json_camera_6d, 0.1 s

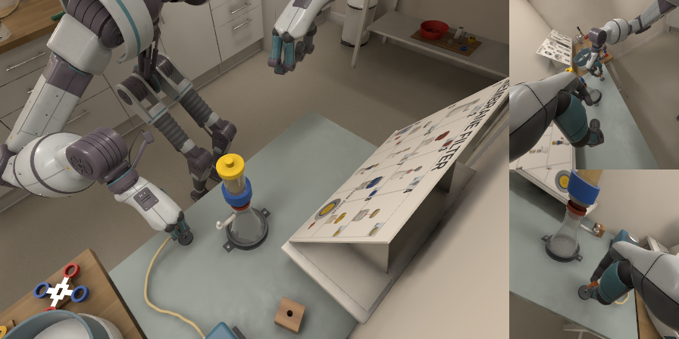R -186 142 685, 12 57 82, 70 54 -48, 2, tips 22 41 153, 24 72 155, 9 56 78. L 90 -238 646, 9 58 81, 65 -65 39, 20, tips 24 -30 133, 25 -87 135, 9 -54 93. Camera 1525, -9 -59 -80
{"right": {"position": [-0.186, 0.142, 0.685], "rotation": [0.708, -0.625, 0.330, 0.696, 0.538, -0.475], "gripper": 0.002, "thumb": [0.022, 0.041, 0.153], "index": [0.024, 0.072, 0.155], "middle": [0.009, 0.056, 0.078]}, "left": {"position": [0.090, -0.238, 0.646], "rotation": [-0.753, -0.489, 0.440, 0.651, -0.649, 0.393], "gripper": 0.020, "thumb": [0.024, -0.030, 0.133], "index": [0.025, -0.087, 0.135], "middle": [0.009, -0.054, 0.093]}}

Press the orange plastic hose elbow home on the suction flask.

{"right": {"position": [-0.186, 0.137, 0.680], "rotation": [0.707, -0.624, 0.331, 0.697, 0.538, -0.475], "gripper": 0.000, "thumb": [0.025, 0.058, 0.148], "index": [0.027, 0.055, 0.149], "middle": [0.009, 0.056, 0.078]}, "left": {"position": [0.090, -0.238, 0.646], "rotation": [-0.753, -0.489, 0.440, 0.651, -0.649, 0.393], "gripper": 0.021, "thumb": [0.024, -0.030, 0.133], "index": [0.025, -0.087, 0.135], "middle": [0.009, -0.054, 0.092]}}
